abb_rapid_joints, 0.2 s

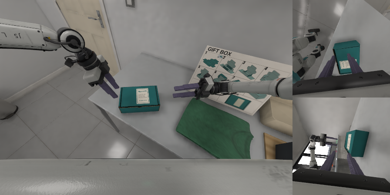R joints 84 44 -136 65 -155 -79 134, 474 -160 149, -6 99 -10, 0 -10 -100, 50. L joints 118 42 -128 104 -62 55 140, 461 158 174, 2 -27 -96, 100 6 0, 50. Torso joints 402. Base. Head 0 54. Camera 143 0 561, 58 0 -81, 0 -100 0
T_ROB_R: MoveAbsJ [83.9,44.1,-135.8,64.9,-155.4,-79.3,134.1], vmax, fine, tool0;
T_ROB_R: g_MoveTo 49.7;
T_ROB_L: MoveAbsJ [118.3,42.0,-128.4,104.2,-62.4,55.3,139.9], vmax, fine, tool0;
T_ROB_L: g_MoveTo 50.2;
Set_torso [402.0];
Set_base [0.0,0.0,0.0];
Set_head [0.1,54.3];

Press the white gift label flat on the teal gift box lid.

T_ROB_R: MoveAbsJ [83.9,44.2,-135.8,64.8,-155.4,-79.4,134.1], vmax, fine, tool0;
T_ROB_R: g_MoveTo 50.3;
T_ROB_L: MoveAbsJ [116.2,51.4,-124.6,103.9,-62.4,59.0,133.0], vmax, fine, tool0;
Set_base [0.0,0.1,0.0];
Set_head [-0.1,54.3];
